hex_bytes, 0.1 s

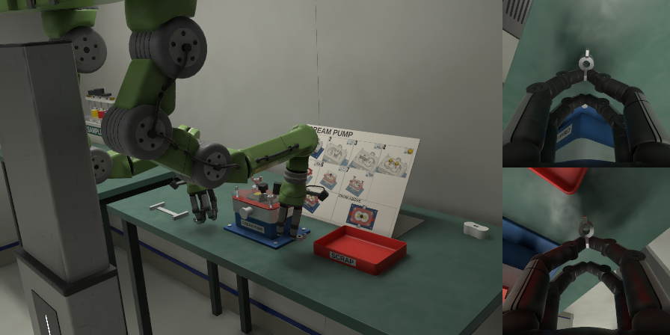R 58 545 1202, -18 98 3, -20 -1 -98, 0, tips 18 -5 147, 18 9 147, -18 6 145, -18 -5 145. L -175 573 1420, 17 98 -4, 18 1 98, 0, tips 19 6 146, 18 -9 146, -18 -6 145, -18 4 145. Base. Camera 1465, -2 29 96, 100 7 0

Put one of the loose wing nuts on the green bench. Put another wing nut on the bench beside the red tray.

81F821888801801812FEE80080080080080080080080080080080080080E7FE848800800800FFF80081380D8007E18148007E181380081A813800800800
